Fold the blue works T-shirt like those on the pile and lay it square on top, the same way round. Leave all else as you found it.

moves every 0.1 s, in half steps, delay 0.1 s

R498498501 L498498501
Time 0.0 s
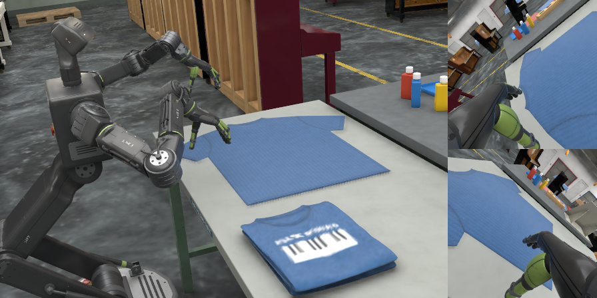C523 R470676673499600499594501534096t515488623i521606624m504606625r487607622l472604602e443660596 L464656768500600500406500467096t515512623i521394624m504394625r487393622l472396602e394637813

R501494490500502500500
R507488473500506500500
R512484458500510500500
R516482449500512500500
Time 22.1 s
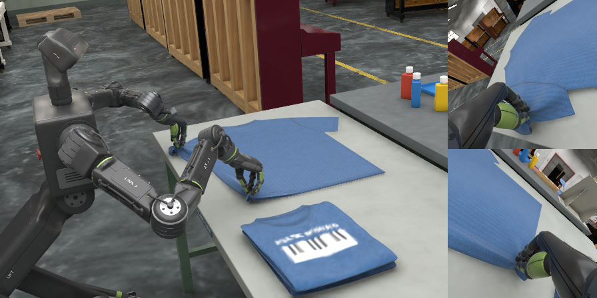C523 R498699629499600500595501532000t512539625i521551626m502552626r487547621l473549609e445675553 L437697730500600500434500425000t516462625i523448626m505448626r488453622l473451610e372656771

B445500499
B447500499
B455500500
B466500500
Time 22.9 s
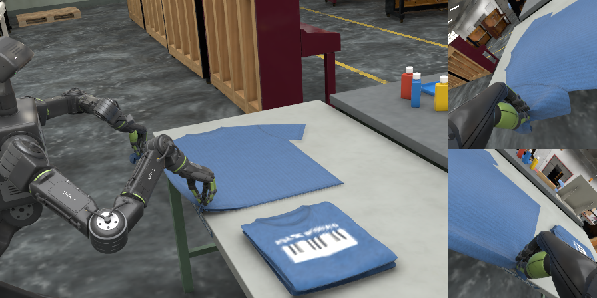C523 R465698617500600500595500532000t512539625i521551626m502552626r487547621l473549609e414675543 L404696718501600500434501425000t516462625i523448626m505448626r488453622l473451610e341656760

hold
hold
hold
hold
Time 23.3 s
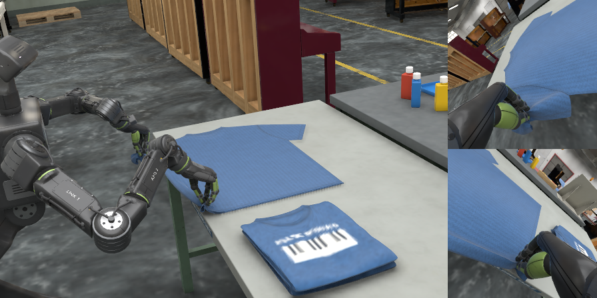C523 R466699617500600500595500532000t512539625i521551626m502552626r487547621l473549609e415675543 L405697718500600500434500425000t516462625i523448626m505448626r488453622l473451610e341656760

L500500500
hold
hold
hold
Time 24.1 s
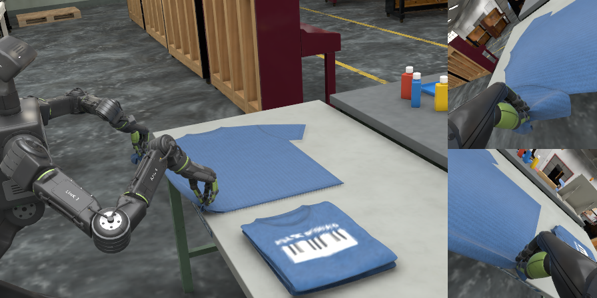C523 R466699617500600500595500532000t512539625i521551626m502552626r487547621l473549609e414675543 L405696718500600500433500425000t516462625i523448626m505448626r488453622l473451610e341656760

R503490501 L515460505500510500500
R503488501 L517456506500510500500
R504488502 L524452509500512500500
R504488502 L528452509500514500500
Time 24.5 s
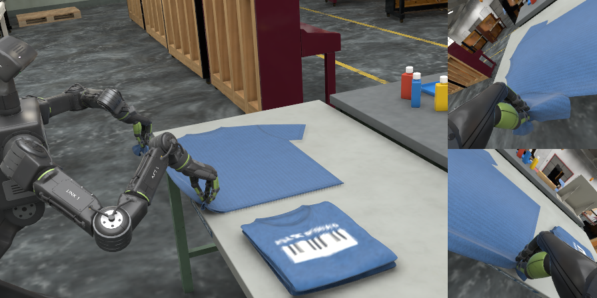C523 R467697617500600500595500532000t512539625i521551626m502552626r487547621l473549609e415674543 L409688720500600500428500431000t516462625i523448626m505448626r488453622l473451610e342653760

R505488501 L535452512499514498500
R506486503 L538452513499516498500
R506486503500498500500 L539454514500516500500i496522490
R506488503 L544458516500516500500
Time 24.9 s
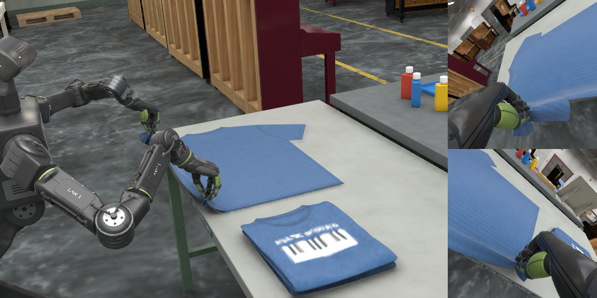C523 R469694618500600500595500532000t512539625i521551626m502552626r487547621l473549609e417674545 L417678723500600500420500439000t516462625i523448626m505448626r488453622l473451610e344649760

R508488502 L544466516500514500500
R508490502 L542470517501514497500e515484494
R506490503e505498504 L539476514501514497500
R505492501 L536480514499512498500e517490493
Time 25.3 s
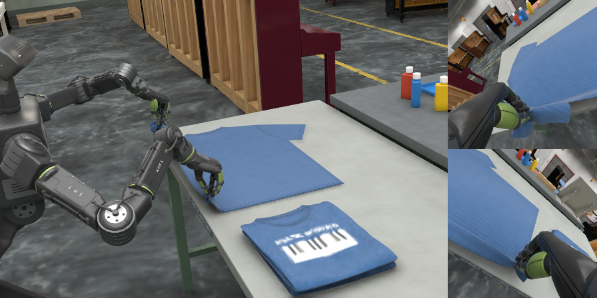C523 R471692619500600500595500532000t512539625i521551626m502552626r487547621l473549609e418672546 L427670726500600500414500449000t516462625i521448626m505449626r488453622l473451610e347646759

R503496501e505504504 L532486511500510500500
R505490501 L527486510501508497500e513492495
L512496505
L503492501
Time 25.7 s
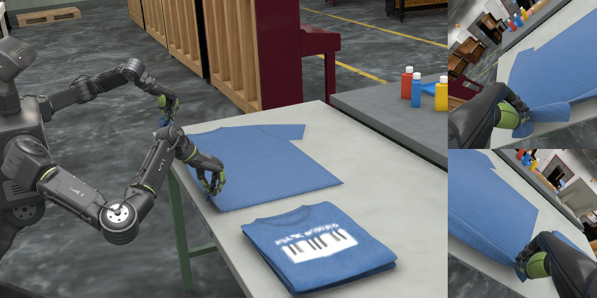C523 R472692619500600500595500532000t512539625i521551626m502552626r487547621l473549609e419672547 L434668729500600500411500455000t516462625i521448626m505449626r488453622l473451610e351645758

hold
hold
hold
hold
hold
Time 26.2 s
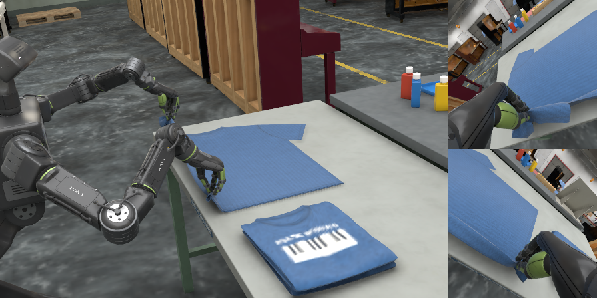C523 R472691619500600500595500532000t512539625i521551626m502552626r487547621l473549609e419672547 L434668729500600500411500455000t516462625i521448626m505449626r488453622l473451610e351644758

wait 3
B507500500
B521500500
B534500500
B540500500
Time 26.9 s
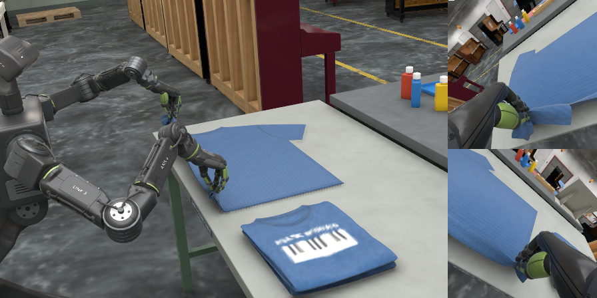C523 R476690621501600500595499532000t512539625i521551626m502552626r487547621l473549609e423672549 L438667730501600500411501455000t516462625i521448626m505449626r488453622l473451610e354644759

B538500500
B528500500
B514500500
hold
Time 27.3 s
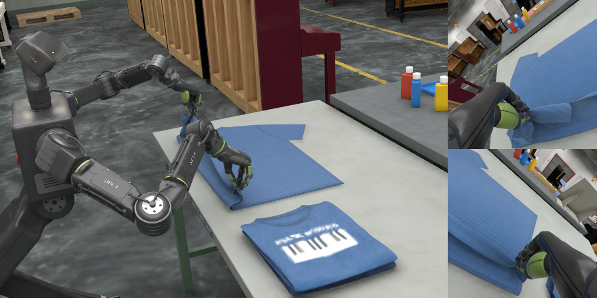C523 R493692627499600499595501532000t512539625i521551626m502552626r487547621l473549609e437672554 L455669736500600499411499455000t516462625i521448626m505449625r488453622l473451610e369644764

hold
hold
hold
hold
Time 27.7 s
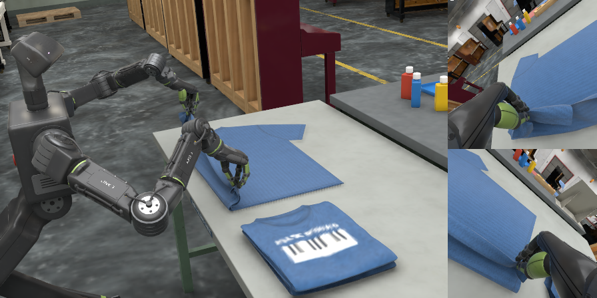C523 R491691626500600500595500532000t512539625i521551626m502552626r487547621l473549609e438672554 L452667735501600500411501455000t516462625i521448626m505449625r488453622l473451610e369644765

hold
hold
hold
hold
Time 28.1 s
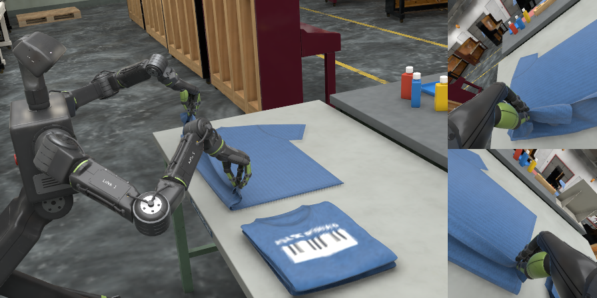C523 R491691626500600500595500532000t512539625i521551626m502552626r487547621l473549609e438672554 L453668735500600500411500455000t516462625i521448626m505449625r488453622l473451610e370644765

hold
hold
hold
hold
R500500500 L508502502500504500500
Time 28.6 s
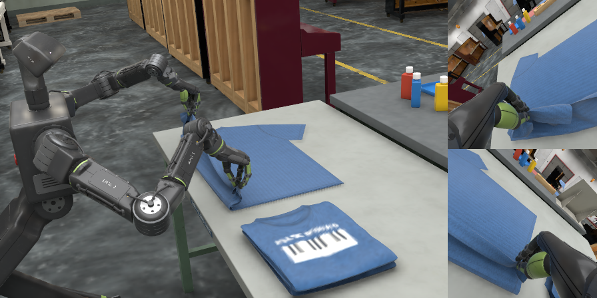C523 R492691626500600500595500532000t512539625i521551626m502552626r487547621l473549609e438672554 L453668735500600500411500455000t516462625i521448626m505449625r488453622l473451610e370644765

R503502501 L520506507500510500500
R504504502 L527512510500512500500
R504506502 L529514511502514499500
R504506500 L532516511502516499500
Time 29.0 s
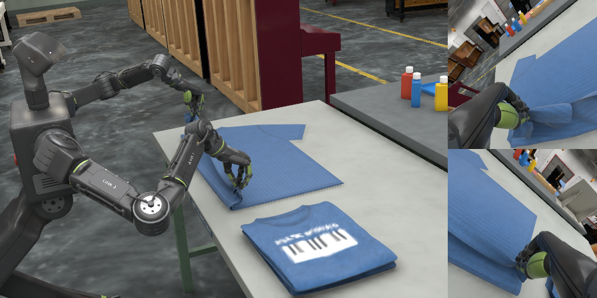C523 R492692627500600500595500532000t512539625i521551626m502552626r487547621l473549609e438672555 L457670737500600500408500460000t516462625i521448626m505449625r488453622l473451610e371645764

R504506500 L533520513500518500500
R504508502500498500500 L535526512500518500500
R504510502 L536530514499518498500
R503510501 L535534512499520498500
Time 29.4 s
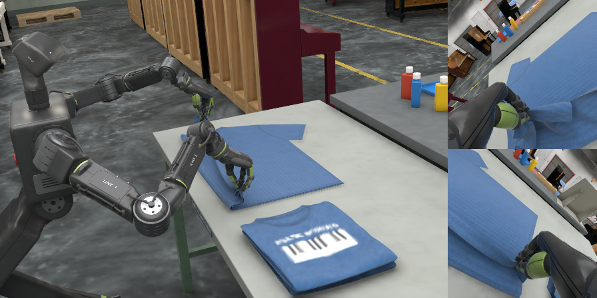C523 R493694627500600500594500533000t512539625i521551626m502552626r487547621l473549609e438673555 L465675740499600500404500473000t516462625i521448626m505449625r488453622l473451610e374648762

R503508501 L532538511502522499500
R503508501 L529540511502520499500
R503510501 L527540510499520498500
R503510501 L524540509499520498500
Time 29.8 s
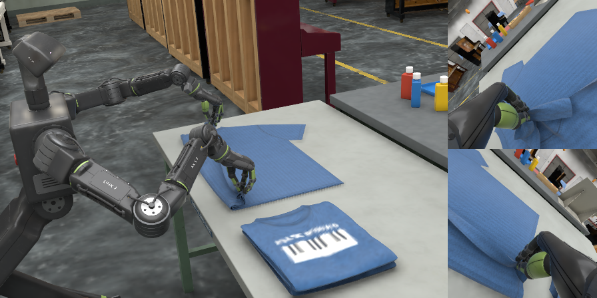C523 R495697627500600500594501533000t512539625i521551626m502552626r487547621l473549609e438674555 L473684742499600500401499488000t516462625i521448626m505449625r488453622l473451610e377652760

R502508499502498499500 L518540508500518500500
R500508500 L515538505502516499500
R500506500 L512534505501514497500
R500504500 L508530502499512498500
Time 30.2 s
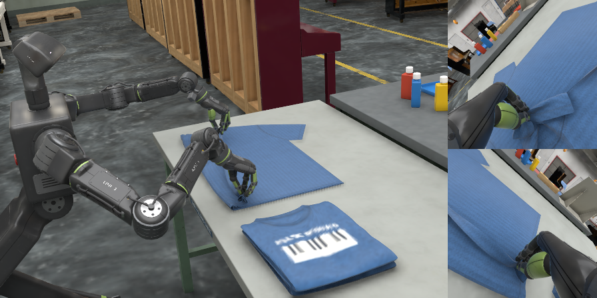C523 R495699627500600500594500534000t512539625i521551626m502552626r487547621l473549609e437675555 L478693744500600500400500503000t517462625i521448626m505449625r488453622l473451610e380656758

R499504498 L505524501500510500500e506504494
L501514502
hold
L497498499
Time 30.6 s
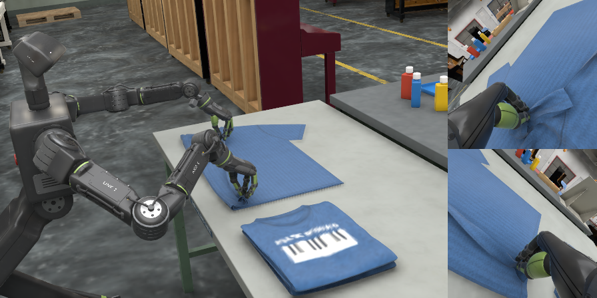C523 R495701627500600500594500534000t512539625i521551626m502552626r487547621l473549609e437676555 L480698745500600500400500510000t517462625i521448626m505449625r488453622l473451610e381657757

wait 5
R498498501
hold
hold
hold
hold
Rt506532485i498482492m502492496r500503501l499502501 Lt502467484i498518492m500506496r500498500l499498500
Rt504512494i500498498m501504498r500508501l498509502 Lt500487494i499501499m499494499r499489501l496488501
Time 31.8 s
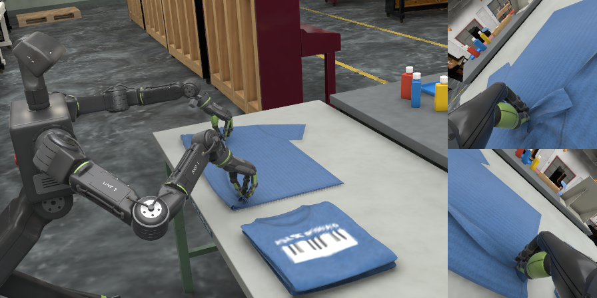C523 R495701628500600500594500534000t512539625i521551626m502552626r487547621l473549609e437676555 L480698745500600500400500510000t517462625i521448626m505449625r488453622l473451610e381657757

Rt503488500i500515501m501514500r499526502l498521501 Lt499510499i500485500m499486500r499481501l498480501
Rt502479500i500523500m501518500r499525500l500524500 Lt499520499i500480499m500482500r500480500l500477500
Rt502475501i499523499m501514500r500519500 Lt499524500i500479498m500486500r501487499l502485499
Rt501487500i499513499m501511500r501507499l502508499 Lt499514500i500488499m500488500r501492499l502492499
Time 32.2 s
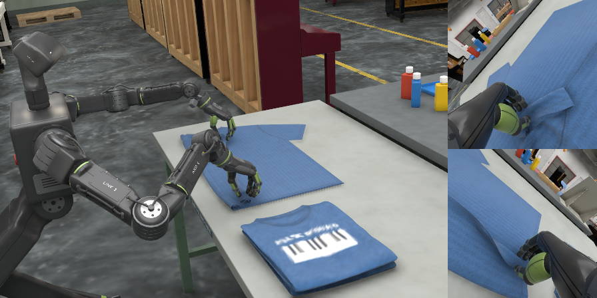C523 R495701628500600500594500534026t515526624i522567626m503567626r487571623l471571610e437676555 L480698745500600500400500510025t516473624i521432626m504434625r487434623l471429610e381657757

Ri499504500l501504499 Lt500504500i500496500m500494500r500493499l501496499
Rt500501500i500499500
Rm500501500 Li500501500r500497500
hold
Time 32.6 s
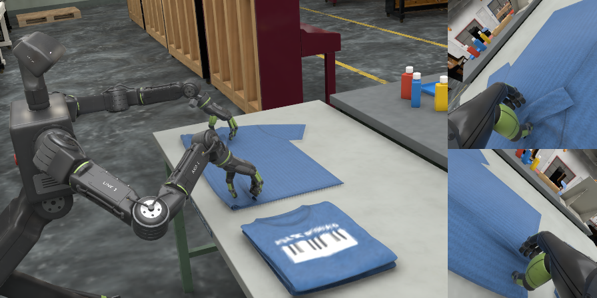C523 R495701628500600500594500534041t515519624i521574625m504575625r488575622l472577609e437676555 L480698745500600500400500510041t515481624i521425625m504426625r487425621l472423609e381657757

L499498498
R502498499 L502498499
R504498500 L504498500
R506498503 L506498499
R508500505 L508500498
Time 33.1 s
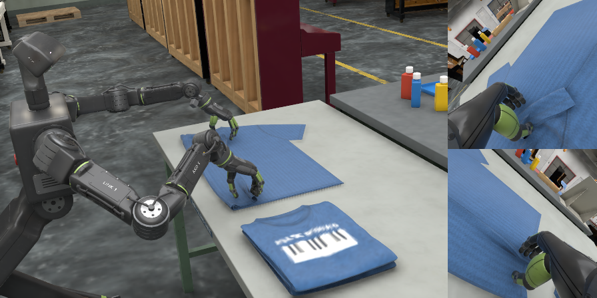C523 R496701628500600500594500534040t515519624i521574625m504575625r488575622l472577609e437676555 L480699745500600500400500510040t515481624i521426625m504426625r488425622l472423609e381657756

R509500504 L511500498
R511500503 L511500498
R512500505 L513498499
R516500507 L518498499
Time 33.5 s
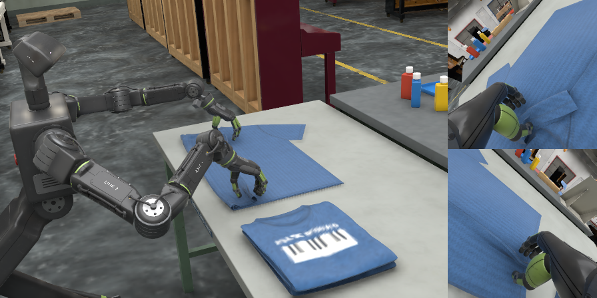C523 R499701629500600500594500534040t515519624i521574625m504575625r488575622l472577609e438676557 L483699744500600500400500510040t515481624i521426625m504426625r488425622l472423609e384657755

R518498508 L520498498
R520496507 L521498497
R521496508 L522496498
R521494508 L524492497
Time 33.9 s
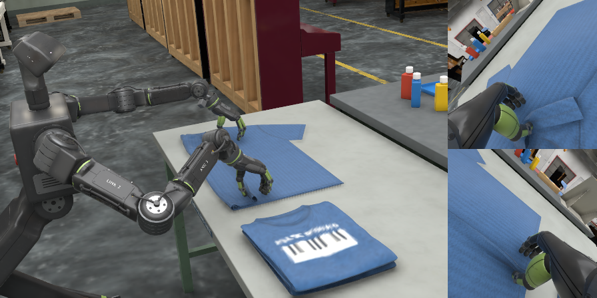C523 R504701630500600500594500534040t515519624i521574625m504575625r488575622l472577609e439675560 L488699744500600500400500510040t515481624i521426625m504426625r488425622l472423609e388657751

R521490508 L523490500
R520484507 L521486499
R517480506 L518480499
R513474506 L514474496
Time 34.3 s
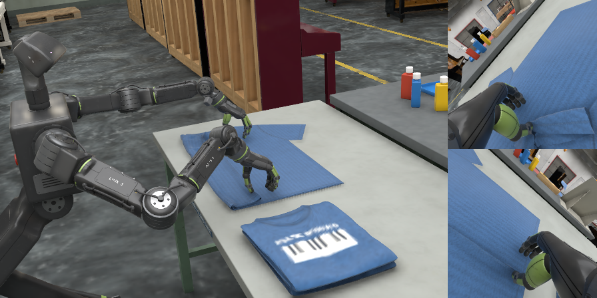C523 R509699632500600500594500534040t515519624i521574625m504575625r488575622l472577609e442674564 L494697744500600500400500510040t515481624i521426625m504426625r488425622l472423609e394655746

R509468504 L509468499
R504474502 L504472500
R500486500
hold
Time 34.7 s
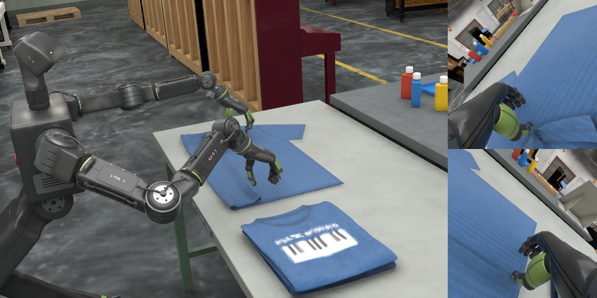C523 R511694633500600500594500534040t515519624i521574625m504575625r488575622l472577609e444671567 L496692744500600500400500510040t515481624i521426625m504426625r488425622l472423609e397652743

hold
hold
L486498496500508500500t500510500i500490500m500490500r500490500l500490500
L475498494500518500500
L465498493500524500500
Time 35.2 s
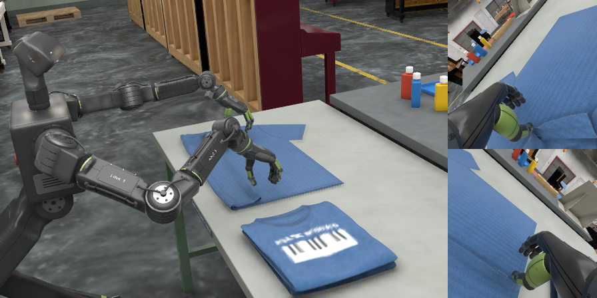C523 R511694633500600500594500534040t515519624i521574625m504575625r488575622l472577609e444671567 L494692743500600500401500514050t515485624i521420625m504421625r488420622l472417610e396652744

L459498489500528500500
L453500491500532500500
L453498491500534500500
L452500489498536501500
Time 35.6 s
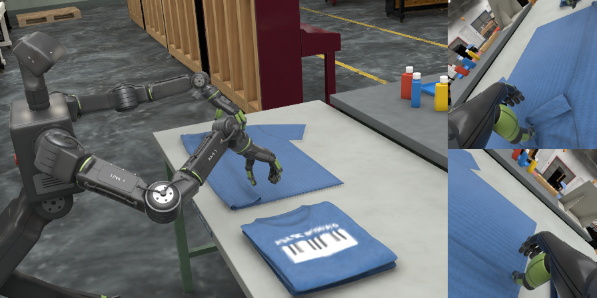C523 R511694633500600500594500534040t515519624i521574625m504575625r488575622l472577609e444671567 L485692741500600501407500536060t515491624i521416625m504416625r488415622l472413609e390655750

L452498489498536501500e478504518
L454500490498532501500e477504516
L457498490498528501500e482504513
L464498491500526500500
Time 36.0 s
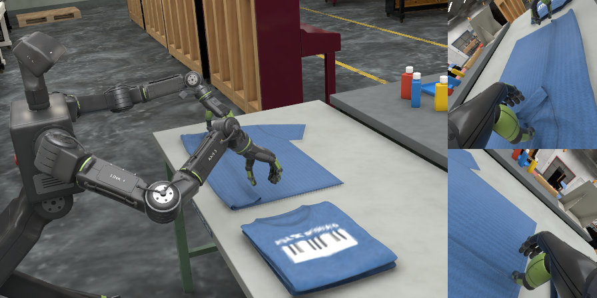C523 R511694633500600500594500534040t515519624i521574625m504575625r488575622l472577609e444671567 L475693739500600500419500559060t515491624i521416625m504416625r488415622l472413609e384656754

L470500492500522500500
L473516493498516501500
L474528495498514501500
L475534494500514500500
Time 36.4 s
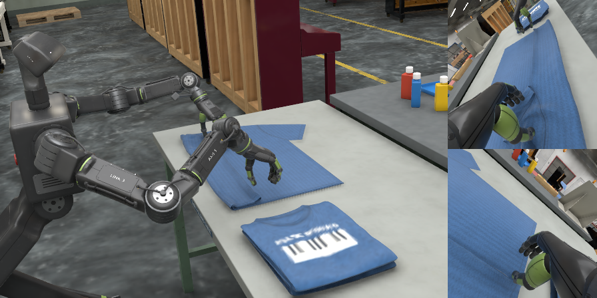C523 R511694633500600500594500534040t515519624i521574625m504575625r488575622l472577609e444671567 L469695738500600500429500570060t515491624i521416625m504416625r488415622l472413609e381658757

L475532494501512502500
L484520496
L494504497500502500500
L499498498
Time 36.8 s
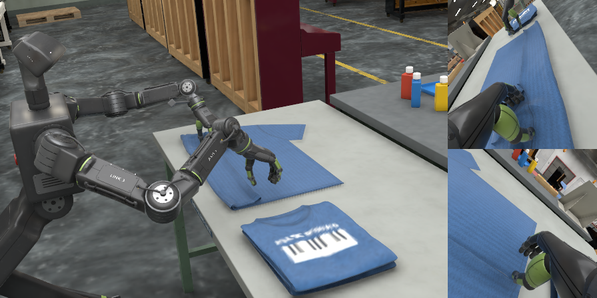C523 R511694633500600500594500534040t515519624i521574625m504575625r488575622l472577609e444671567 L465701737500600500434500575060t515491624i521416625m504416625r488415622l472413609e378662757

hold
B501500500
B508500500
B520500500
B533500500
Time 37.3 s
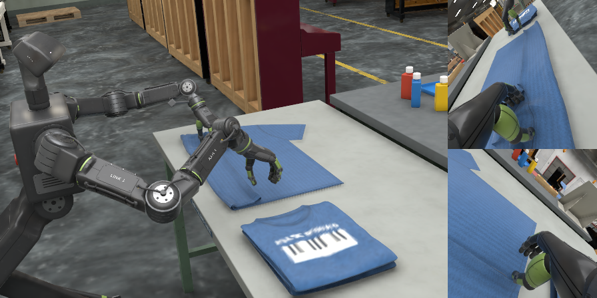C523 R511694633500600500594500534040t515519624i521574625m504575625r488575622l472577609e445671567 L466700737500600500434500575060t515491624i521416625m504416625r488415622l472413609e379662758

B541500499
B544500499
R500498500 B541500500
B533500500
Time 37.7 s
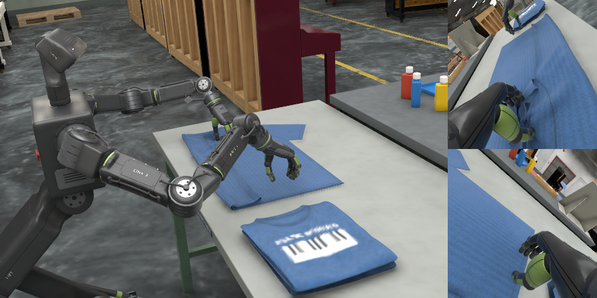C523 R528695639500600500594500534040t515519624i521574625m504575625r488575622l472577609e461671573 L483701743500600500434500575060t515491624i521416625m504416625r488415622l472413609e395662763

B521500500
hold
hold
hold
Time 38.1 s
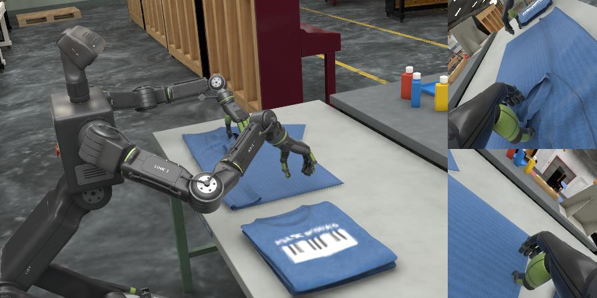C523 R538695642500600500594500534040t515519624i521574625m504575625r488575622l472577609e470671576 L493701746500600500434500575060t515491624i521416625m504416625r488415622l472413609e404662767

hold
hold
hold
hold
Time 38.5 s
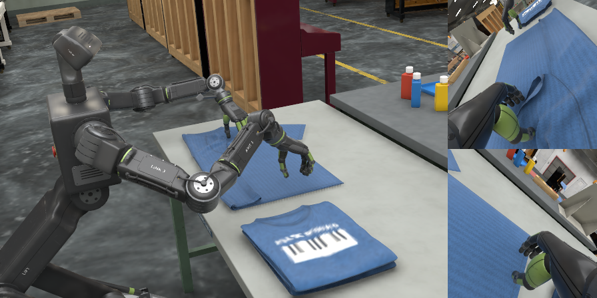C523 R537694642500600500594500534040t515519624i521574625m504575625r488575622l472577609e470671576 L491701746500600500434500575060t515491624i521416625m504416625r488415622l472413609e404662766

hold
hold
hold
hold
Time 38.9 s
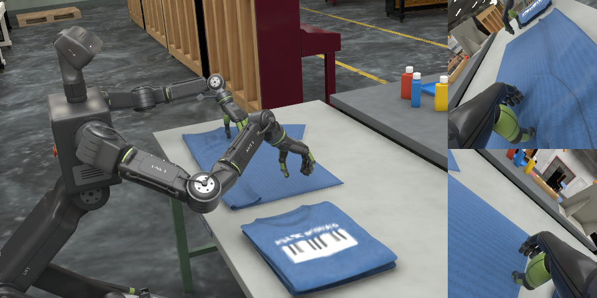C523 R537694642500600500594500534040t515519624i521574625m504575625r488575622l472577609e470671576 L492701746500600500434500575060t515491624i521416625m504416625r488415622l472413609e404662767

hold
hold
L500484500500498500500t500490500i500509500m500508500r500508500l501508500
L501472502500494500500t500495500i500502500m500501500r500506500l501506500
L502468503500492500500t500484499i500507500m500503500r500506500l500505500
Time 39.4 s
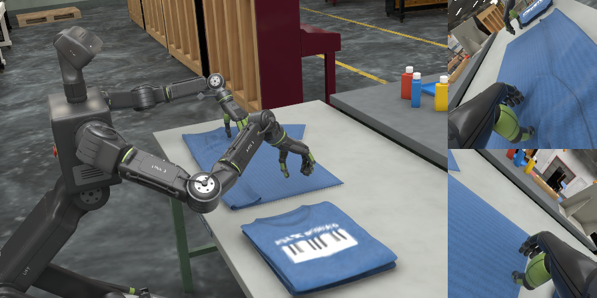C523 R537694642500600500594500534040t515519624i521574625m504575625r488575622l472577609e470671576 L492699746500600500433500575052t515487624i521420625m504420625r488419622l473418609e404661767

L500472504500492500500t500496500i500505500m500505500r500505500l500504500
L494482506500490500500t500497500i500505500m500505500r500505500l500504500
L486490511500486500500t500500501i500504500m500505500r500504500l500504500
L479494515499482498500t499500500i500501500m500500501l500503500
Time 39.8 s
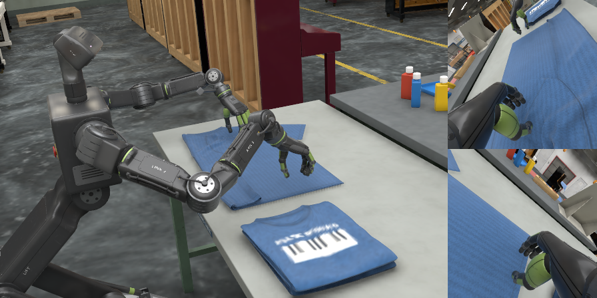C523 R537694642500600500594500534040t515519624i521574625m504575625r488575622l472577609e470671576 L491694747500600500428500569040t515480624i521425625m504424625r488426622l473423609e403659768

L474494515499478498500t501487497i500507499m500503499
L471494517500476500500t500499500i500501500m500503500
L469492518500474500500t500493499i500503499
L467492522500470500500t499506502i500498501
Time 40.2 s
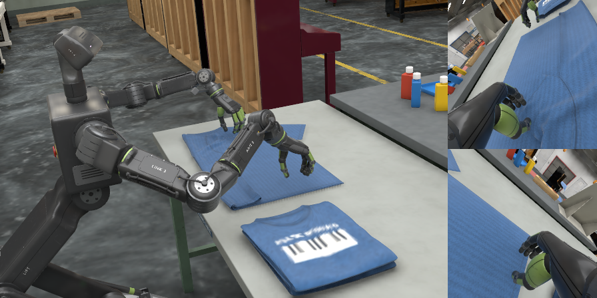C523 R537694642500600500594500534040t515519624i521574625m504575625r488575622l472577609e470671576 L486693751500600500417500556031t516474623i521429625m504427625r488427622l473425609e395659772

L465492523500470500500t500504501
L463492524500470500500
L463492524500468500500
L463492524500466500500t500501500
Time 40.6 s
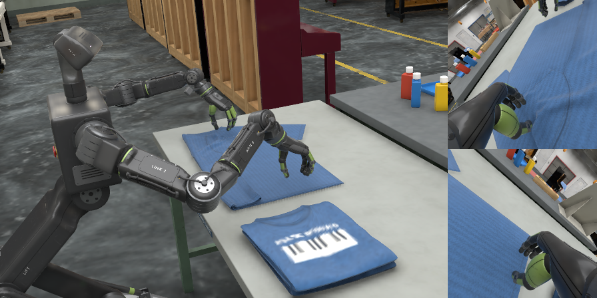C523 R537694642500600500594500534040t515519624i521574625m504575625r488575622l472577609e470671576 L478692757500600500406500535035t515478625i521428626m504428625r488427622l473425609e384658776

L463492524500468500500
L463492524501468502500
L465492523501468502500
L467494522500472500500
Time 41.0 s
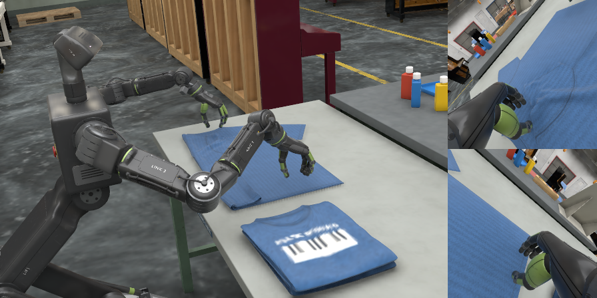C523 R537694642500600500594500534040t515519624i521574625m504575625r488575622l472577609e470671576 L470691762500600500400500510036t515478625i521428626m504428625r488427622l473425609e374656779

L469494518500474500500
L471492517500474500500
L475494517500478500500
L478494513500482500500
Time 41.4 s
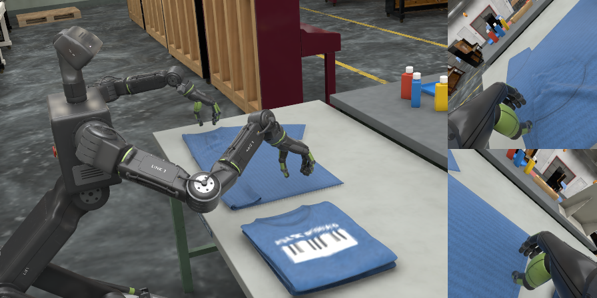C523 R537694642500600500594500534040t515519624i521574625m504575625r488575622l472577609e470671576 L464690767501600500401501489036t515478625i521428626m504428625r488427622l473425609e366653780

L480494509500484500500
hold
hold
L500498500
